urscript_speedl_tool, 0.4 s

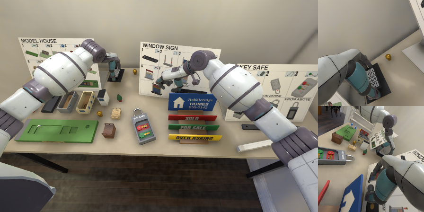R 50 590 532, -8 100 3, -94 -9 32, 18, tips 24 31 133, 25 85 135, 9 54 93. L -273 614 706, 0 100 0, -7 0 -100, 88, tips 22 -2 154, 30 -108 155, 6 -113 155. Base. Head 14 54. Camera 691, 0 81 58, 100 0 0

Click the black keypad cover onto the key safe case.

speedl(in_tool([0.000, 0.000, 0.000, 0.00, 0.00, 0.00]), a=5) # right
rq_move(215) # right
set_thumb([0.000, 0.000, 0.000]) # right
set_index([0.000, 0.000, 0.000]) # right
set_middle([0.000, 0.000, 0.000]) # right
speedl(in_tool([0.052, 0.071, -0.127, 0.00, 0.01, 1.00]), a=5) # left
rq_move(99) # left
set_thumb([0.000, 0.000, 0.000]) # left
set_index([0.000, 0.000, 0.000]) # left
set_middle([0.000, 0.000, 0.000]) # left
set_base([0.000, 0.000, 0.000])
set_head([0.00, 0.00])
